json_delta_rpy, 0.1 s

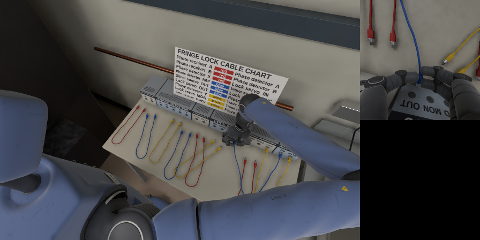R 649 -366 39, 0 1 -100, -24 97 1, 3, tips 0 -14 158, 15 9 160, -15 13 159. Base. Camera 135 -369 1001, 45 31 -84, 47 -88 -7

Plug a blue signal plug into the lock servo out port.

{"arm": {"position": {"x": 3.8, "y": -0.9, "z": 0.1}, "rotation": {"roll": -0.4, "pitch": 0.1, "yaw": -2.2}, "grip": 0.00, "thumb": {"thumb_x": 0.0, "thumb_y": 2.1, "thumb_z": -1.0}, "index": {"index_x": 0.0, "index_y": -1.2, "index_z": 0.0}, "middle": {"middle_x": 0.0, "middle_y": -2.0, "middle_z": 0.0}}}
